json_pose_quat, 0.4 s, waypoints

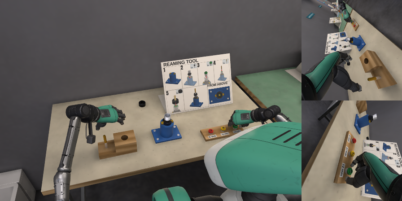R 558 -291 36, 45 -17 -88, 32 95 -2, 22, tips 15 21 125, 15 73 126, 6 43 74, -10 40 66, -22 39 60. L 540 345 190, 45 7 -89, -17 99 -1, 90, tips 15 6 124, 21 -99 126, 4 -99 125, -13 -100 122, -28 -99 105. Base. Camera -154 302 879, 76 -15 -64, -20 -98 0
{"right": {"position": [0.558, -0.291, 0.036], "rotation": [0.241, 0.154, 0.957, -0.048], "gripper": 0.022, "thumb": [0.015, 0.021, 0.125], "index": [0.015, 0.073, 0.126], "middle": [0.006, 0.043, 0.074], "ring": [-0.010, 0.040, 0.066], "little": [-0.022, 0.039, 0.060]}, "left": {"position": [0.540, 0.345, 0.190], "rotation": [0.235, -0.085, 0.968, 0.014], "gripper": 0.090, "thumb": [0.015, 0.006, 0.124], "index": [0.021, -0.099, 0.126], "middle": [0.004, -0.099, 0.125], "ring": [-0.013, -0.100, 0.122], "little": [-0.028, -0.099, 0.105]}, "base": [0.000, 0.000, 0.000]}

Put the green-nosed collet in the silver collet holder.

{"right": {"gripper": 0.023, "thumb": [0.015, 0.020, 0.125], "middle": [0.006, 0.043, 0.075], "little": [-0.021, 0.039, 0.060]}, "left": {"position": [0.536, 0.366, 0.155], "rotation": [0.245, -0.076, 0.966, 0.015], "thumb": [0.015, 0.005, 0.124], "index": [0.021, -0.099, 0.125], "middle": [0.004, -0.100, 0.125]}}
